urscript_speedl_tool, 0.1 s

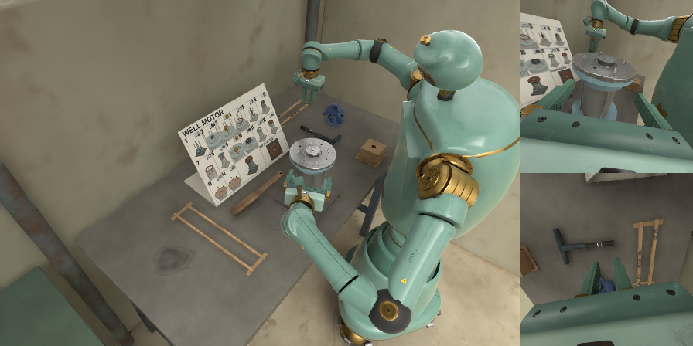R 193 795 1233, 1 100 -1, -83 1 56, 24. L 146 752 738, 27 14 95, 96 0 -27, 108. Base. Camera 952, -1 70 71, 100 1 0

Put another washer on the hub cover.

speedl(in_tool([-0.084, 0.140, 0.134, -0.01, 0.00, 0.20]), a=5) # right
rq_move(199) # right
speedl(in_tool([0.000, 0.000, 0.000, 0.00, 0.00, 0.00]), a=5) # left
rq_move(4) # left
set_base([0.000, 0.000, 0.00])
